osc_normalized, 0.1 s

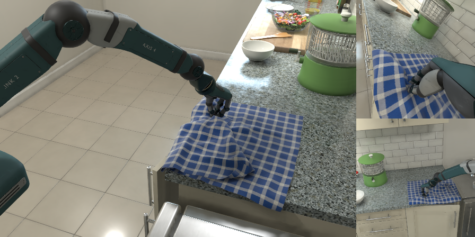R 613 -454 934, 12 11 -99, 60 -80 -2, 0, tips 15 36 125, 21 50 125, 4 48 126. Camera -310 -640 1523, 79 27 -55, 33 -94 1

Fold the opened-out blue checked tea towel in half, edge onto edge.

[0.000, 0.000, 0.000, 0.000, 0.000, 0.000, 1.00, 0.024, 0.145, -0.101, -0.013, -0.093, -0.070, 0.004, -0.056, -0.038]
